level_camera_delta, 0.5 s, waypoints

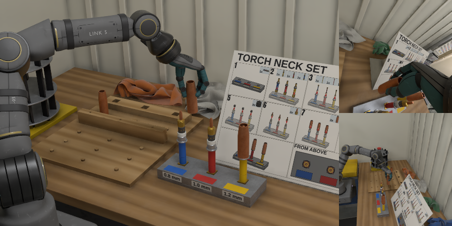R 25 586 1289, 0 100 0, 99 0 17, 19, tips 13 24 106, 19 56 106, 2 54 105. Base. Camera 792, -2 45 89, 100 5 0

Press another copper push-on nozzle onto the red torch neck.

R543461404500500500485t501517495i499492498m501492497 B500500500
